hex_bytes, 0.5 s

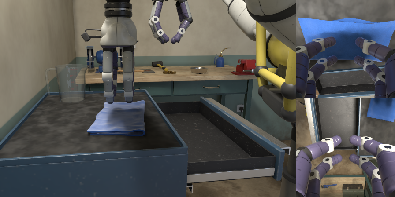R 91 26 1146, 2 99 -14, -99 -1 -16, 20, tips 29 -23 234, 29 23 235, -29 23 235, -29 -23 234. L -89 196 855, 0 100 0, -2 0 100, 51, tips 29 38 234, 29 -39 235, -29 -37 234, -29 38 235. Camera 1242, 0 24 97, 100 0 0

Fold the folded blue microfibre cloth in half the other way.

7FF7FC7FE8008007FFE688008008008008008008008008008008008007FD7F3A6A80881E7FBBFA800800800800800800800800800800800800
